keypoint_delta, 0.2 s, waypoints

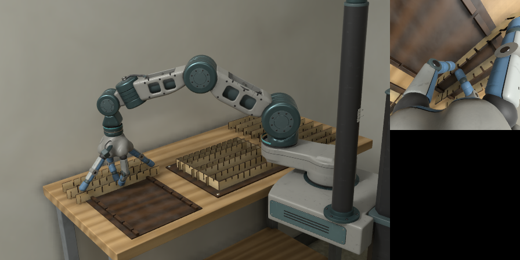R -276 745 1465, 0 100 0, -61 0 80, 6, tips 0 -12 158, 124 0 138, 0 13 158, -124 0 138. Base. Camera 776, -2 37 93, 100 4 0

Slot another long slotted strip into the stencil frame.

R500500500497500505504500495t500505500i499500500m500495500r499500499 B500500500
